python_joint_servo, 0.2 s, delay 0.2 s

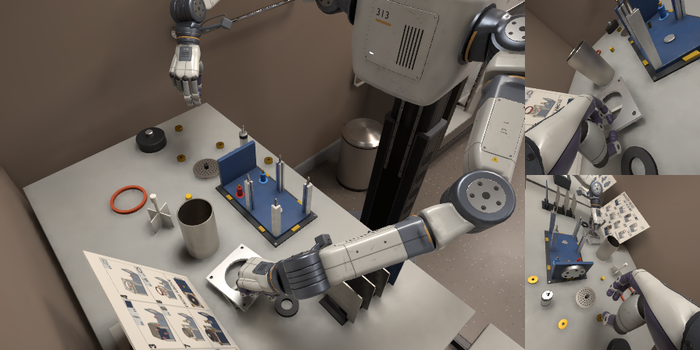R joints 8 91 -12 113 104 -51 -24, 459 -379 1098, 0 0 -100, 75 66 0, 28, tips 15 25 124, 23 69 125, 6 68 125, -10 41 66, -21 39 59. L joints 62 22 -75 52 102 -53 -67, 658 85 898, 8 -3 -100, -18 98 -5, 5, tips 16 -33 106, 19 -61 110, 6 -44 63, -10 -41 57, -21 -38 54. Torso joints 809. Base. Camera 907 404 1678, -46 -53 -71, -73 68 -3
right.servo_j([0.146, 1.593, -0.211, 1.975, 1.814, -0.898, -0.420])
right.gripper.move(0.028)
right.move_thumb(0.015, 0.025, 0.124)
right.move_index(0.023, 0.069, 0.125)
right.move_middle(0.006, 0.068, 0.125)
right.move_ring(-0.010, 0.041, 0.066)
right.move_little(-0.021, 0.039, 0.059)
left.servo_j([1.089, 0.382, -1.310, 0.911, 1.783, -0.918, -1.169])
left.gripper.move(0.005)
left.move_thumb(0.016, -0.033, 0.106)
left.move_index(0.019, -0.061, 0.110)
left.move_middle(0.006, -0.044, 0.063)
left.move_ring(-0.010, -0.041, 0.057)
left.move_little(-0.021, -0.038, 0.054)
torso.move(0.809)
base.move(0.000, 0.000, 0.000)

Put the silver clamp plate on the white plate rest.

right.servo_j([0.147, 1.586, -0.208, 1.973, 1.809, -0.905, -0.418])
right.move_middle(0.006, 0.069, 0.125)
right.move_ring(-0.010, 0.040, 0.066)
left.servo_j([1.072, 0.370, -1.298, 0.884, 1.789, -0.910, -1.203])
left.gripper.move(0.000)
left.move_thumb(0.021, -0.055, 0.092)
left.move_index(0.023, -0.036, 0.090)
left.move_little(-0.020, -0.038, 0.054)
